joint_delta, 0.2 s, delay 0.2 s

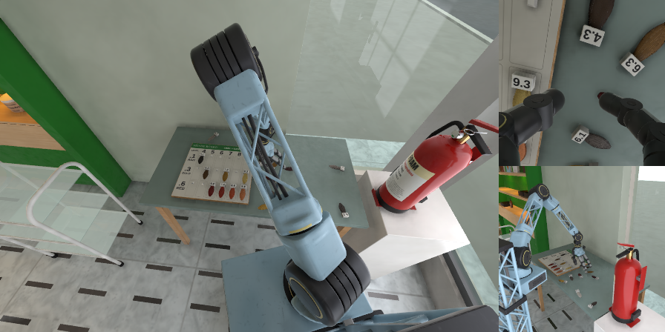R joints -24 47 -33 113 47 34 57, 658 -27 80, 0 0 -100, -15 -99 0, 37, tips 0 -31 176, 30 121 159, 0 29 178, -30 120 161. Torso joints 570. Camera 13 187 915, 61 -14 -78, -23 -97 0

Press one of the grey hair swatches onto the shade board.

R639484541506445476281501t500499500i500502498m500500500r500505496
